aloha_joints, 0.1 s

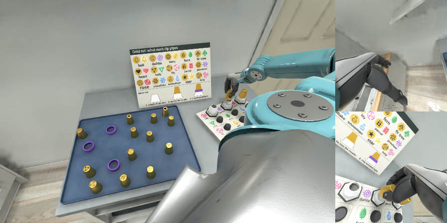R joints 80 120 -107 98 64 -27 44, 222 -703 937, 0 0 -100, 70 -71 0, 21, tips 16 28 124, 21 63 125, 4 66 125. L joints 124 26 -54 64 67 -115 31, 520 226 1427, 0 0 -100, -100 0 0, 96, tips 15 12 123, 21 -106 124, 4 -106 125. Torso joints 347. Base. Head -52 46. Camera 104 -64 1404, 43 -55 -72, -79 -62 0
[2.163, 0.451, -0.940, 1.125, 1.177, -2.008, 0.542, 1.00, 0.015, 0.012, 0.123, 0.021, -0.106, 0.124, 0.004, -0.106, 0.125, 1.401, 2.095, -1.865, 1.719, 1.123, -0.474, 0.770, 0.22, 0.016, 0.028, 0.124, 0.021, 0.063, 0.125, 0.004, 0.066, 0.125, 0.347, 0.000, 0.000, 0.000, -0.907, 0.803]

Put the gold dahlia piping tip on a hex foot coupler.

[2.162, 0.451, -0.940, 1.126, 1.177, -2.008, 0.543, 1.00, 0.015, 0.012, 0.123, 0.021, -0.106, 0.124, 0.004, -0.106, 0.125, 1.402, 2.075, -1.905, 1.666, 1.136, -0.427, 0.766, 0.07, 0.017, 0.040, 0.121, 0.021, 0.057, 0.123, 0.004, 0.062, 0.124, 0.347, 0.000, 0.000, 0.000, -0.907, 0.803]
